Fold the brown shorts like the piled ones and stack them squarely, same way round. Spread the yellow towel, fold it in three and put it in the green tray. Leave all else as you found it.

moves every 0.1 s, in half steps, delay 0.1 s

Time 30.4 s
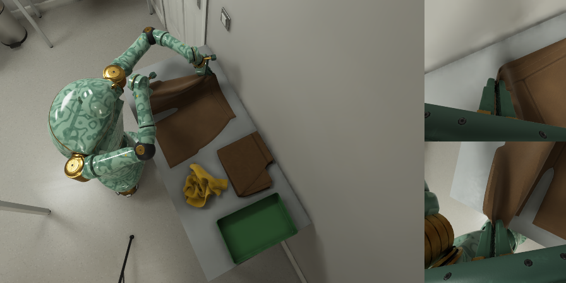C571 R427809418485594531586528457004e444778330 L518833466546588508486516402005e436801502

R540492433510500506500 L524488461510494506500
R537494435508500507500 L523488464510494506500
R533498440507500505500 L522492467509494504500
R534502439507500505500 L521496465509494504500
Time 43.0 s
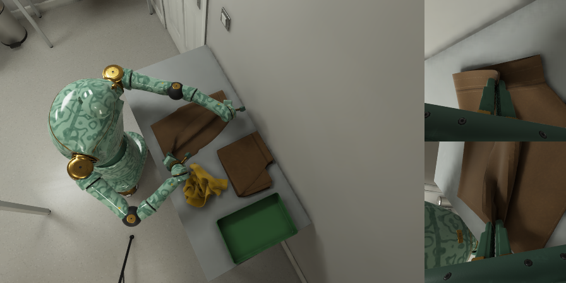C571 R462853351467567567576561476004e426823267 L542854422508584554496555416005e471806422

hold
hold
R499496498499500498536 L500496500498500501535
R500494496 L501494497
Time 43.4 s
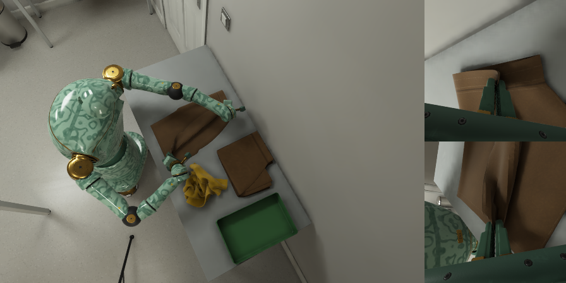C571 R462853351467567566576561476015e426823267 L542854422507584554496554416022e471806421

R502494495 L501494497499502498500
R503492494497500499500 L502494495498502497500
R507486484492500498500 L505488488490504494500
R513480470488500495500 L510478476482508489500
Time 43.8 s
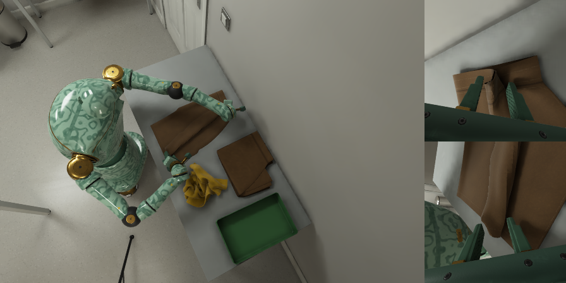C571 R463851349468569564576559474040e426821266 L543853421510586551495551414040e472805424

R517478465487500493500 L510476473481508488500
R517478465487500493500 L509476472481508488500
R516478463487500493500 L510476469479508487500
R516472463487500493506 L508472473479508487507
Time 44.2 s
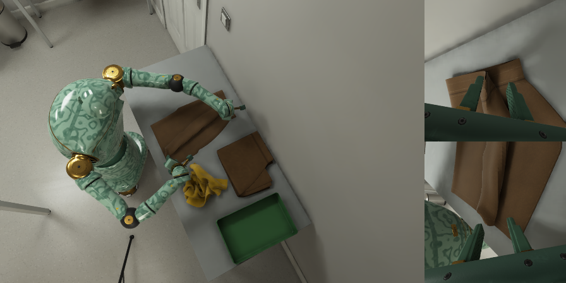C571 R467847341472577558579553469040e426813264 L545848414522590537494539408040e473803434

R514454472484500493500 L493454479482508492500
R510434476481500490507 L476436486485506497506
R507422480477498488500 L466428489484504500500
R507422480477498488506 L466426489484504500506
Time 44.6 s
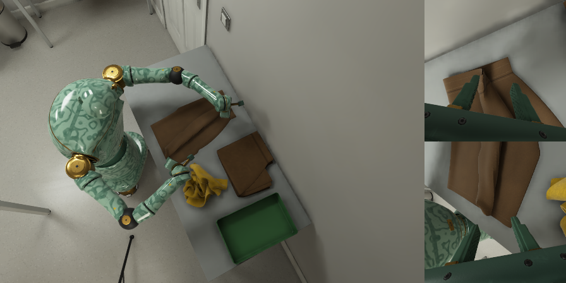C571 R469834335477586546583542463054e428802264 L542836411527593524491528404054e472799444

R507422480478500489500 L468426488484506500500e493460536
R507428480479500491500 L469432490486506499500
R503454489487500493500 L478456494491502500500
R501486497
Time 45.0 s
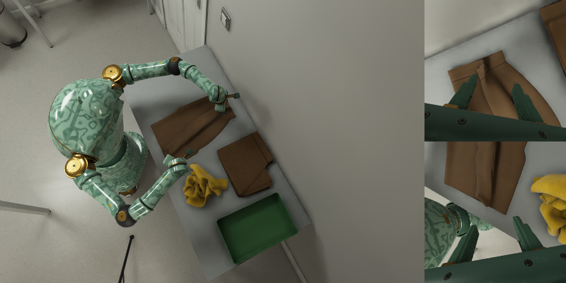C571 R470820332484593534585531458060e428789266 L536822409529595514488518402060e471792450

hold
hold
hold
hold
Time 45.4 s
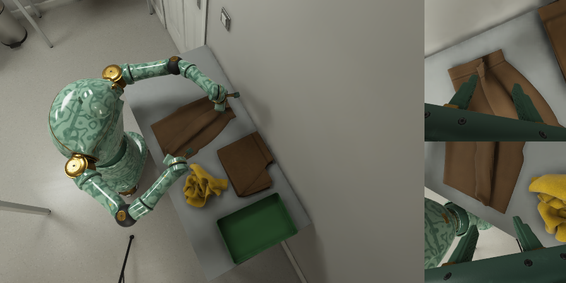C571 R471820332484593534585531458060e428789266 L536822408528595514488518402060e471792450

B501499501
L497498499 B501498502
L496498498500502500500 B502497503
B502496504
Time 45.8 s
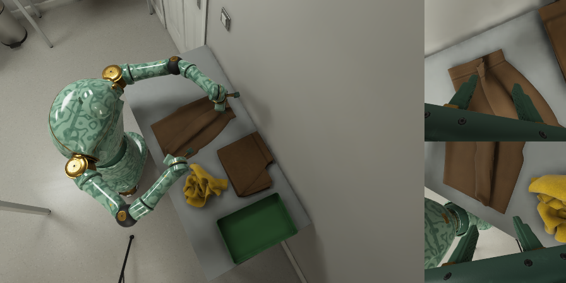C571 R471820331483593534585531458060e429789266 L536822408528595514488518402060e471792450

L499500498500502500500 B503495504
R497498499 L496500498500502500500 B503495505
L495498496500502500500 B504494506
L495498498500504500500 B504493507
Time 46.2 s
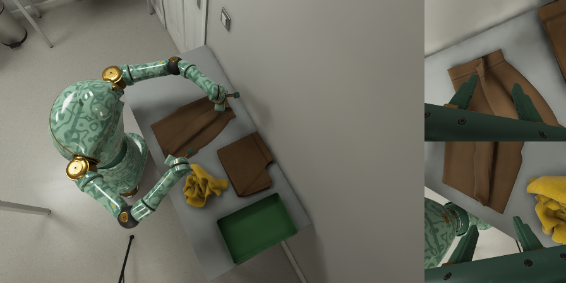C571 R473820331483593534586531459060e432789264 L536822408528595514488518402060e471792450

L495498496 B505493507
L495498496500504500500 B505492508
L495498496 B505491509
L494498497500504500500 B506491509
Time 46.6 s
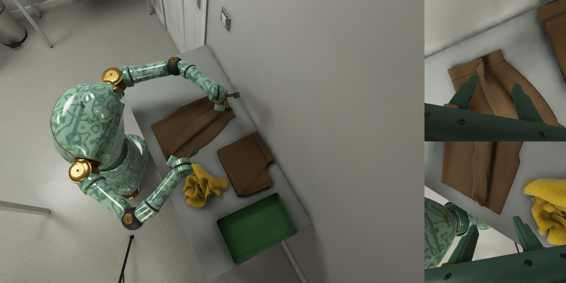C571 R475820330482593533587531461060e436789262 L536822408528595514487518402060e470792449

L494498497500504500500 B507490509
L495500496498504501500 B507489510
L493500492500504500500 B507489511
L492498493500506500500 B507489512
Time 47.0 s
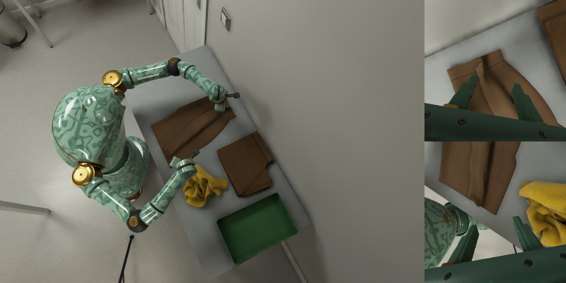C571 R479820329481593533588531464060e442789260 L536822407528595514487518402060e470792448

L493498495500506500500 B508488512
L493498495500504500500 B508487512
L493498492500504500500 B508487513
L492498493500506500500 B508487514
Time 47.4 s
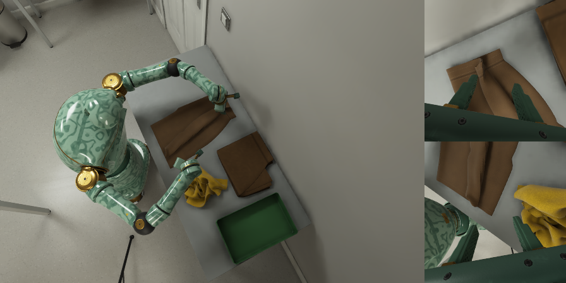C571 R483820327480593532589531468060e449789258 L536822407528595514487518402060e470792447

L493498495500506500500 B509487514
L493498495500506500500 B509486513
L493498492500506500500 B509486513
L491498492500506500500 B509486514
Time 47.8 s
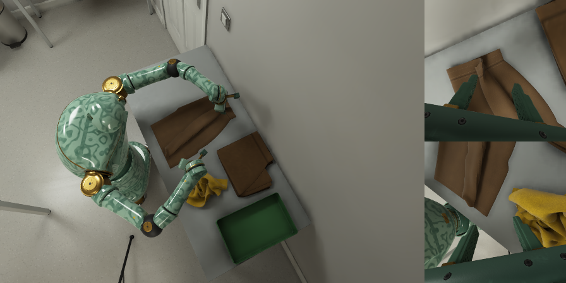C571 R488820326478593531591531471060e456789255 L536822407528595514487518403060e469793446

L491498496500506500500 B509485515
L493500495500506500500 B509485515
L492498491500506500500 B510486514
L492498493500506500500 B510486514
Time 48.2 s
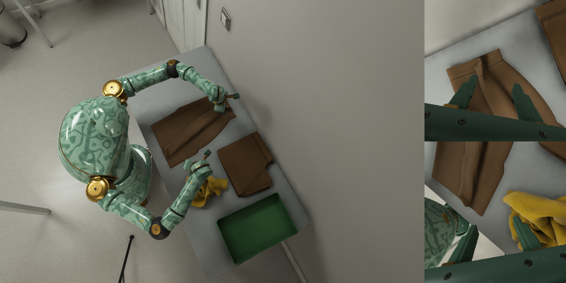C571 R493820326477593530592531475060e465789253 L536822406528595514486518403060e469793446

L493498495500506500500 B509485514
L492498493500506500500 B509486514
L491498492500506500500 B509486514
L493500495498506501500 B509486514
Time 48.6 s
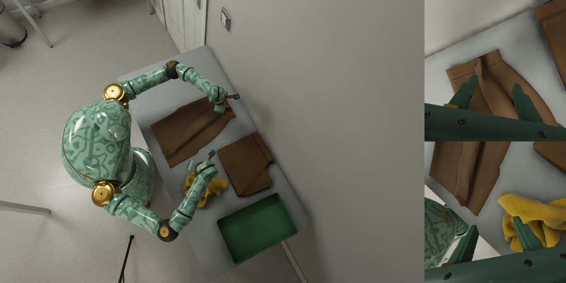C571 R498820325476593529593531479060e473789251 L536822406528595514486518403060e468793444

L492498493500506500500 B509486514
L492498493500506500500 B509486513
L493500495500504500500 B508487513
L493500495500504500500 B508488513
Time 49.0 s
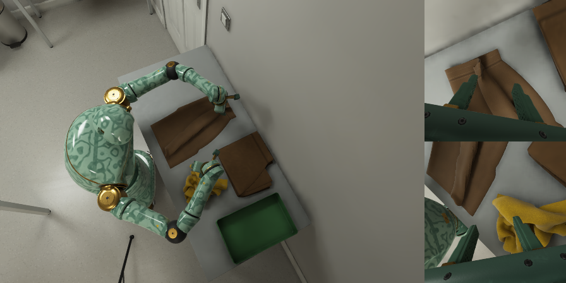C571 R503820325475593528594531483060e479789250 L536822406528595513486518403060e468793444

L493498495500506500500 B508488512
L494498494 B508488512
L493498492500504500500 B507488511
L493498495500504500500 B507488511
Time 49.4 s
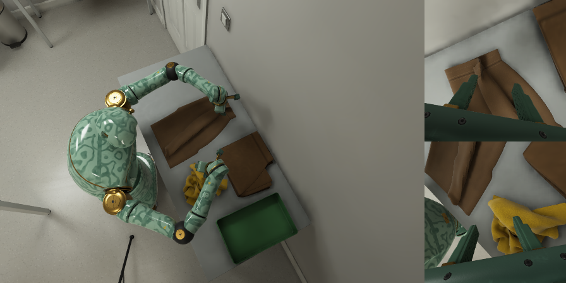C571 R508820324474593527594531487060e488789249 L536822405528595514486518403060e467794442

L493498495500504500500 B507489511
L495500496500504500500 B506490510
L495500496500504500500 B506491509
L493498495500504500500 B506492508
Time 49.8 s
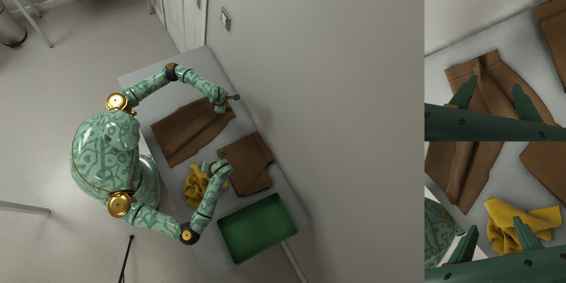C571 R511820324473593526595531489060e494789248 L536822405528595514486518403060e467794442

L495498496500504500500 B505492508
L496498498500504500500 B504493507
L494498497 B504494506
L495498498500502500500 B504494506
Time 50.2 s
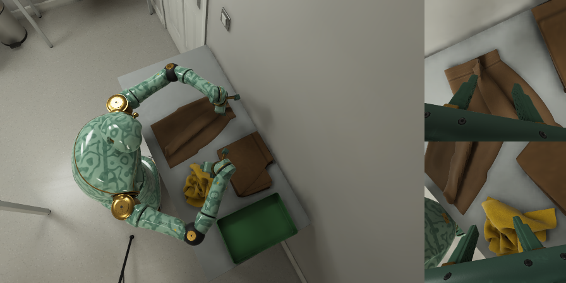C571 R514820324472593526595531491060e498789248 L536822405528595514486518403060e467794441

L496500498 B503495505
L498498497500502500500 B503496504
L496498498 B502496504
B501497503
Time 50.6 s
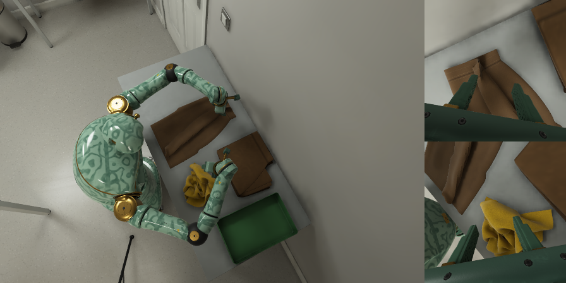C571 R515820325472593525595531493060e501789248 L537822405528595514486518403060e467794441

hold
R498498501 B501499501
hold
hold
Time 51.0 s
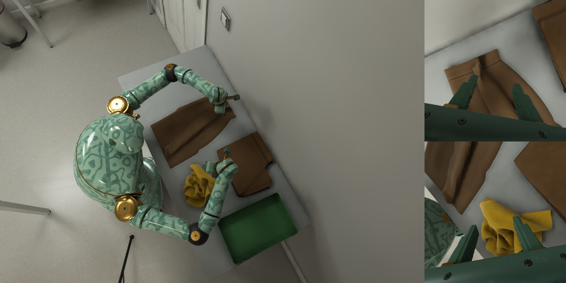C571 R516820325472593525595531493060e501789248 L537822405528595514486518403060e467794440

L497498499
hold
hold
hold
R479502523498492497503 L489504509499508503503
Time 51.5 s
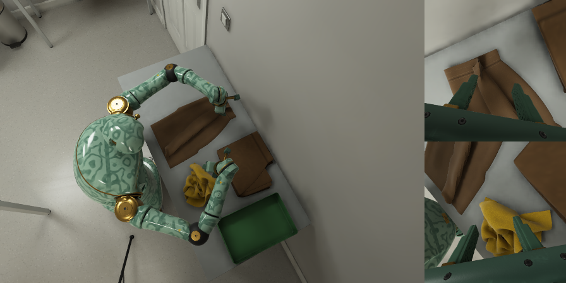C571 R516820325472593525595531493060e501789248 L536822405528595514486518403060e467794441

R459506549498484492505 L480510518499516507505
R451508560497480490500 L477514524500520509500
R452510557497480490503 L478512522500520509503
R453510554497480490500 L478514517500520509500
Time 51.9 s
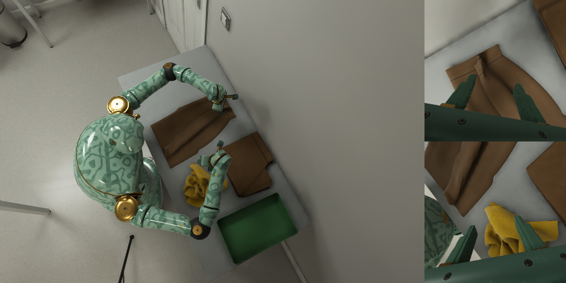C571 R508822335474595520597525504068e504788258 L533825409525596511474517405068e463796445

R453512554497480490500 L479516519498520508500
R452516557497482490500 L477518520498520508500
R452518557499482489505 L478520522500520509505
R452520557499480489500 L478520522500520509500
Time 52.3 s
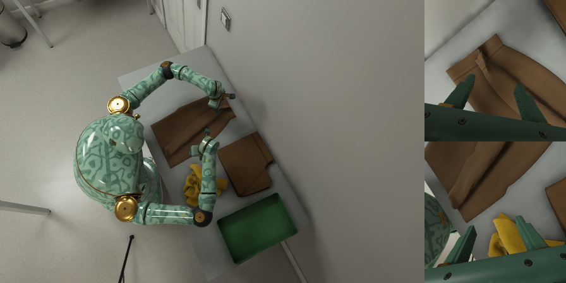C571 R498825347479597514597518517073e505787270 L528829413520598506458514410073e459800449

R454524556497480490500 L477524520500520509500
R454528556497482490500 L477526520500520509500
R454530556497482490505 L478528522500520509505
R454532556497480490500 L477528520499518510500
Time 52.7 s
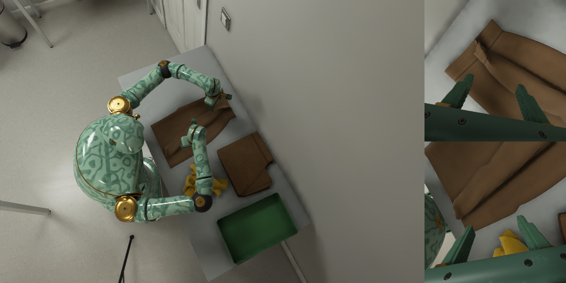C571 R488831359485599508594512531078e504787286 L524834418514599504444511418078e455804452

R454536556497480490500 L477532520499518510500
R454540556499480489500 L478534522500520509500
R454542556499482489505 L478536522500520509505
R452544557497482490500 L477536520499520507500
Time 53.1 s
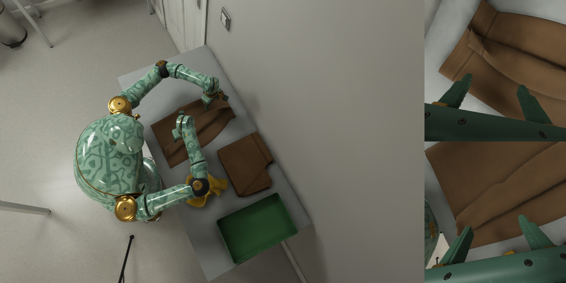C571 R478840372492600504589506544083e500788302 L519842423507600501432506427083e452808454

R452546557498480492500 L478536522499520507500e482530508
R454546556500480491500 L478538522500520509500
R458544551499482489500e461522566 L479538519500518509500
R475526533 L486522512500510504500
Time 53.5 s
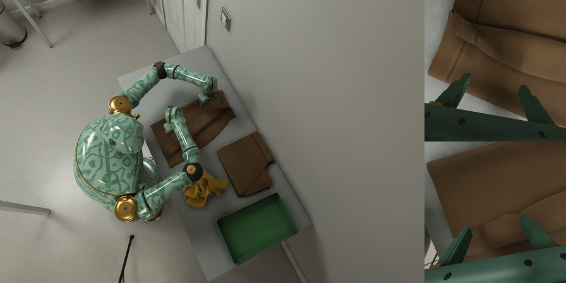C571 R468850384498600500582501557083e492792318 L515851427501600500421501438083e448814456

R490508510501496497503 L493506504501504502503
L499498498
L501498497500500500500
hold
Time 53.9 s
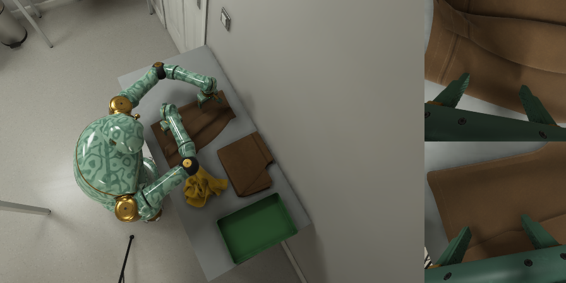C571 R465852387500600500580500560086e491793319 L513852428500600500419500441086e448814456

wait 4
R500500500
hold
R500498500
hold
hold
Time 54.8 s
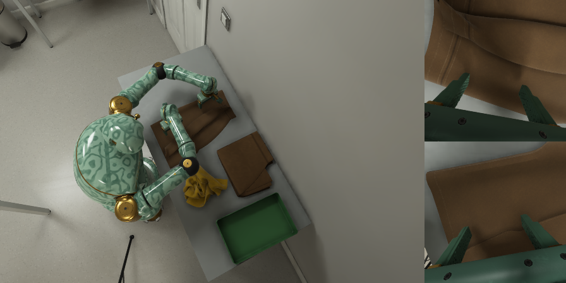C571 R466852387500600500580500560086e491793319 L514853428500600500419500441086e448814456

hold
R499508498 L498508501
R499518498 L498516501
R500522500 L500520500
R497522499 L499520498
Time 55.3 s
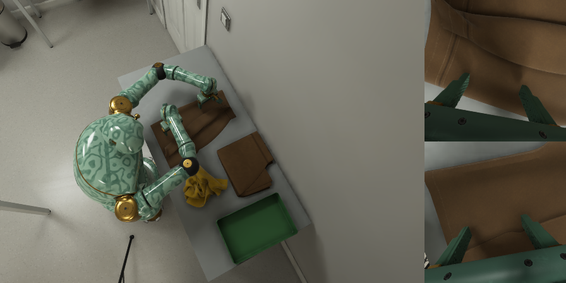C571 R466855387500600500580500560086e491795319 L513855428500600500419500441086e447816456

R497522499 L497520499
R499520498 L497518499
R500512500 L500512500
R500502500500500500497 L500502500500500500497
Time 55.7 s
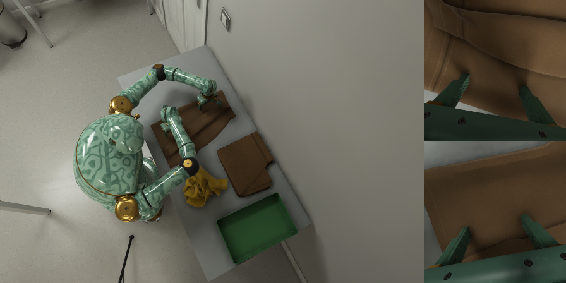C571 R466860387500600500580500560086e491797320 L513859428500600500419500441086e447818456

R499500498 L499500498500500500509
hold
hold
hold
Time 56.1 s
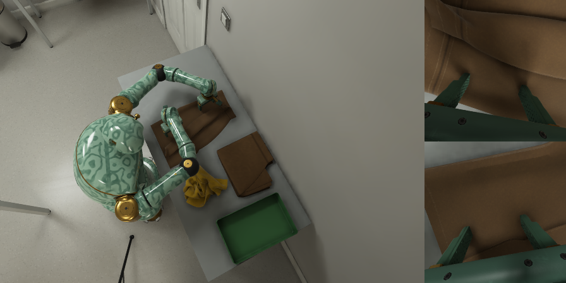C571 R466860387500600500580500560083e491797320 L513860428500600500419500441085e447818456

hold
R500500500500500500503
R501498497 L501498497
R505496493500500500497 L505496493
R510496485 L509496488
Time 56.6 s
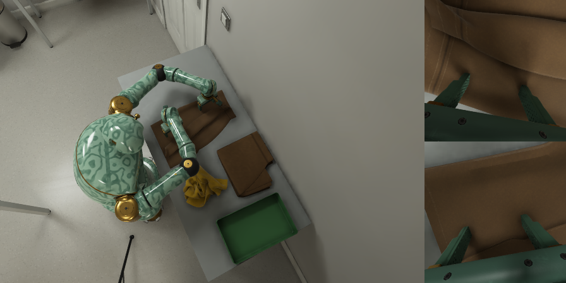C571 R466859386500600500580500559083e491797319 L514859428500600500419500441085e447818455

R511498480 L512498481
R514500476 L515498478
R516500475 L515498478
R514498476 L516498479
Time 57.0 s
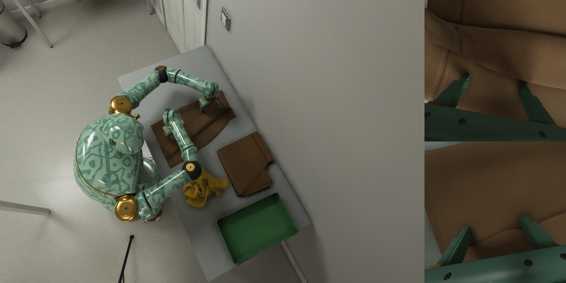C571 R469859381500600500580500559083e494797314 L517859423500600500419500441085e451818453

R514498476500500500503 L516500479
R516500475 L516500479
R516500475498500501497 L516500479
R515500478 L515498478
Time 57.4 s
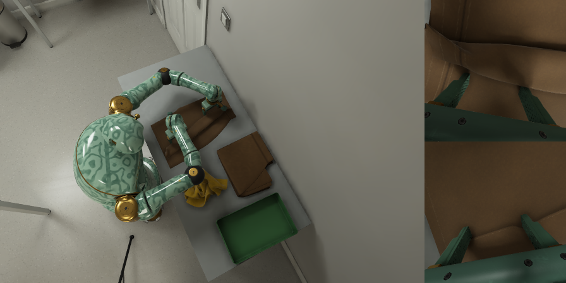C571 R473859376500600500580500559083e497796309 L521859419500600500419500441085e455818449

R514500476 L515498478
R514498476 L518498478
R516498475 L516500479
R516500475 L516500479
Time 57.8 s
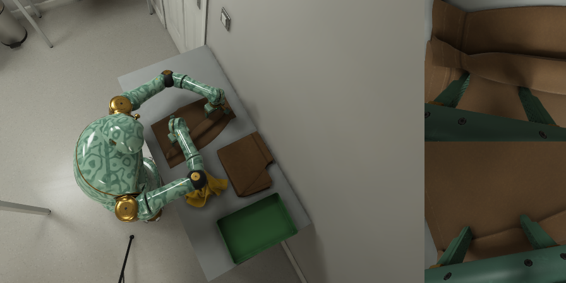C571 R476859371500600500580500559083e500796304 L524859414500600500419500441085e459818446

R514500476500500500503 L515498478
R512498481 L511498482
L505500493
R499500498500500500497
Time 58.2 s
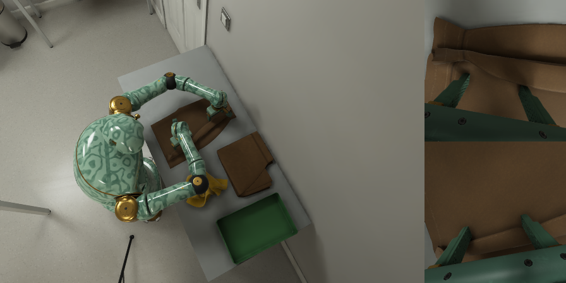C571 R479859367500600500580500559086e501795300 L527859411500600500419500441085e462818443

R497500499
hold
hold
hold
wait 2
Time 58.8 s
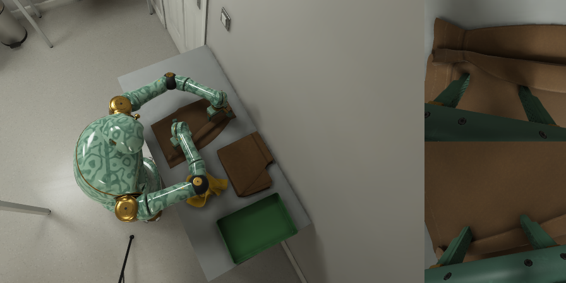C571 R479859367500600500580500560083e502795299 L527859411500600500419500441085e462818443

R501498486499500498503 L508498491
R503498473e509504474 L516498484
R505498465 L520498479
R506498467501500502497 L520498479
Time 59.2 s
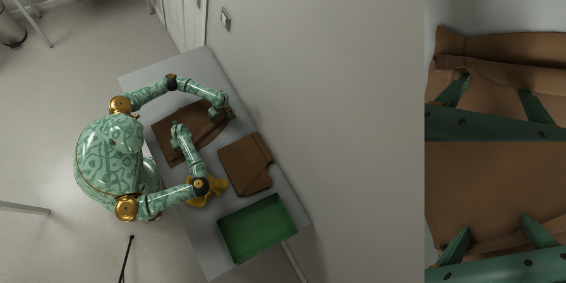C571 R479859363500600500580500560086e503796295 L530859408500600500419500441085e465817440

R505498468 L519498480
R503498469 L519498480
R503498469 L519498480
R505498468 L520498482
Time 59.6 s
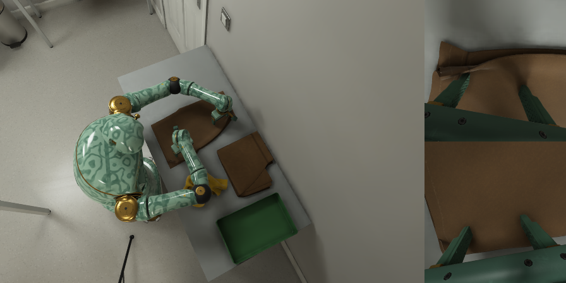C571 R481859356500600501580500560083e505795288 L534859404500600500419500441085e469817435

R506498467 L520498479
R505498468497500499503 L518496476
R505496468 L517496474
R505496468500500500500 L517496474
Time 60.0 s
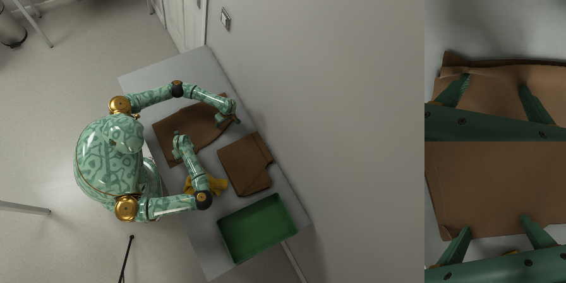C571 R482858349500600500580500560086e506794281 L538858399500600500420500441085e473816429

R505498468500500500497 L519498473
R505498468 L519498473
R505496468 L517496474
R506492469 L515492478
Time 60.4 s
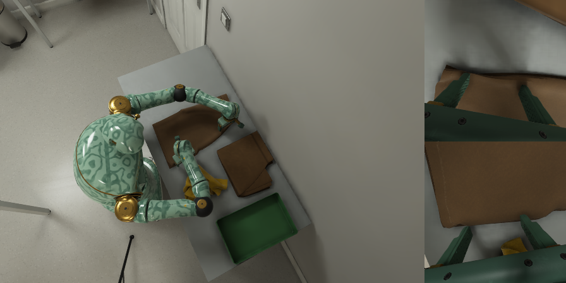C571 R483858342500600500580500560083e506794274 L543858394500600500419500441085e476815422

R507476480 L498474488
R508456491 L481454499
R510444497 L472444507
R510444497500500500503 L469444506
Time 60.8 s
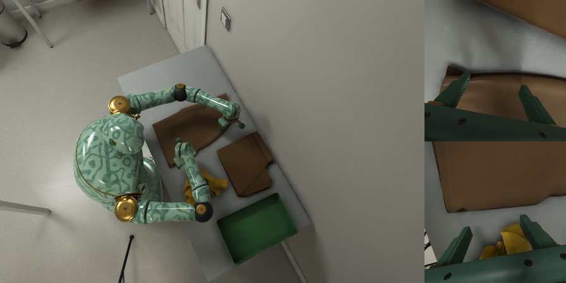C571 R485850339500600500580500560083e505788270 L540850393500600501419501441085e476810425

R510446497 L469446506
R510450497 L472448507498500501500
R503468498 L481466506
R500488500
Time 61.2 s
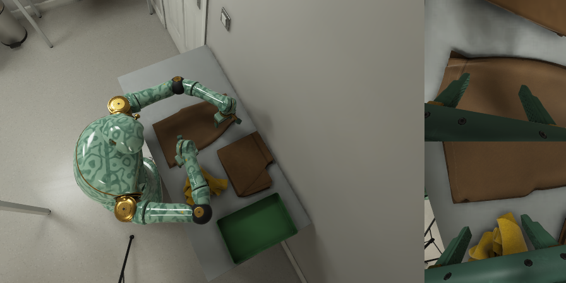C571 R487840338500600500580500560086e504782268 L535840394501600500419501441085e474804430

hold
hold
L497498499
hold
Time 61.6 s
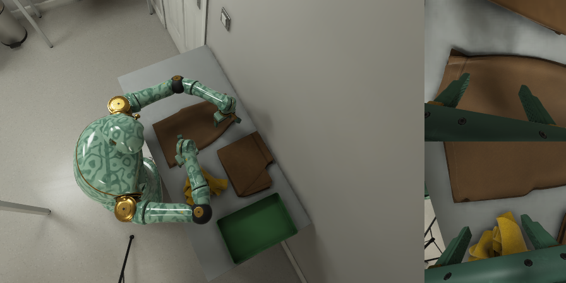C571 R487840338500600500580500560086e504782268 L535840394500600500419500441085e474804430

hold
hold
R508502514500504500492 L470500512500502500493e484510528
R518504529500508500500 L440502525500506500500
R521504537500510500500 L430504530500508500500
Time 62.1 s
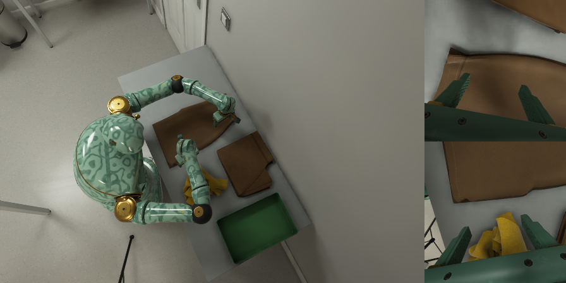C571 R489840340500600500581500558077e504783271 L530840396500600500419500442078e470806436

R521506537500508500500 L429504529500510500500
R521508534500508500500 L428506527498510501500
R522510536502508499500 L428510527499508503500
R521512537501508497500 L429512529501508502500
